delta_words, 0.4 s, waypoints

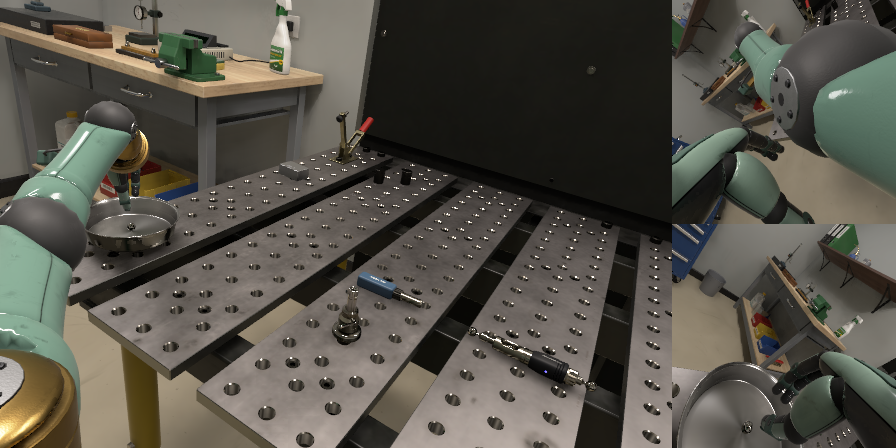R -288 322 668, -4 98 20, -21 -21 96, 22, tips 13 22 105, 20 57 106, 5 56 105. L -306 271 344, 0 100 0, 20 0 -98, 81, tips 13 10 103, 18 -89 104, 3 -89 105. Camera 395, 6 44 90, 99 -13 0

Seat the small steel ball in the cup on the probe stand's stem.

R down 4 near 1 tipaway 0 open 1t500501500 L right 0
